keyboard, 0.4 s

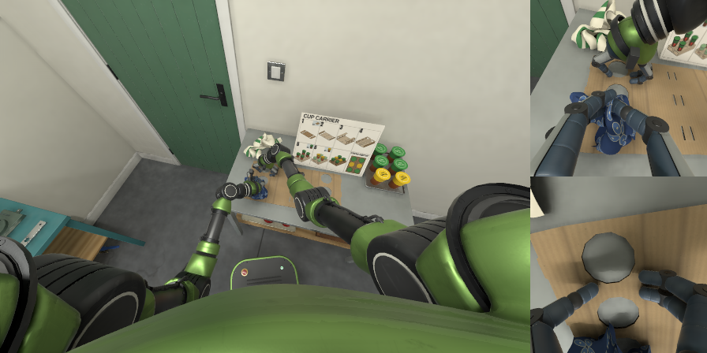R 4 900 544, -1 100 1, 97 1 -24, 49, tips 0 -33 129, 12 32 130, -12 32 131. L -36 795 437, 22 69 69, 97 -9 -22, 0, tips 0 -3 143, 12 -11 151, -12 -26 145. Base. Head -6 60. Camera 1684, 0 87 50, 100 0 0

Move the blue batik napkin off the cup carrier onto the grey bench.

R> a3 r8 w5 i1 j1 L> f6 w1 k1
